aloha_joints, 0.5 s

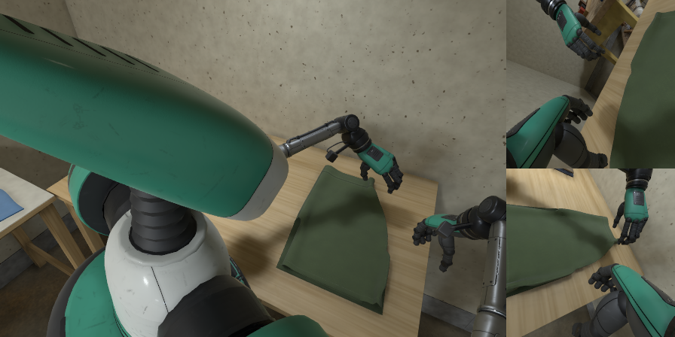R joints 64 22 -45 64 69 -81 -43, 599 -112 116, -5 -14 -99, 34 93 -15, 71, tips 17 3 124, 21 90 126, 4 89 125, -13 90 122, -27 92 108. L joints 65 11 -23 42 62 -70 -83, 698 129 117, 34 -1 -94, -17 98 -8, 70, tips 15 -5 125, 21 -89 125, 4 -89 126, -12 -89 122, -28 -91 109. Torso joints 278. Base. Camera -8 -263 762, 42 65 -63, 84 -55 -1
[1.134, 0.190, -0.409, 0.735, 1.078, -1.219, -1.451, 0.72, 0.015, -0.005, 0.125, 0.021, -0.089, 0.125, 0.004, -0.089, 0.126, -0.012, -0.089, 0.122, -0.028, -0.091, 0.109, 1.122, 0.378, -0.788, 1.116, 1.202, -1.422, -0.749, 0.74, 0.017, 0.003, 0.124, 0.021, 0.090, 0.126, 0.004, 0.089, 0.125, -0.013, 0.090, 0.122, -0.027, 0.092, 0.108, 0.278, 0.000, 0.000, 0.000]

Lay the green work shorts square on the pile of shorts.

[1.078, 0.284, -0.394, 0.852, 1.181, -1.470, -1.628, 0.73, 0.015, -0.004, 0.125, 0.021, -0.090, 0.125, 0.004, -0.090, 0.126, -0.012, -0.090, 0.122, -0.028, -0.092, 0.109, 1.085, 0.371, -0.791, 1.198, 1.124, -1.356, -0.541, 0.74, 0.015, 0.004, 0.125, 0.021, 0.089, 0.126, 0.004, 0.089, 0.125, -0.012, 0.090, 0.122, -0.028, 0.092, 0.109, 0.278, 0.000, 0.000, 0.000]
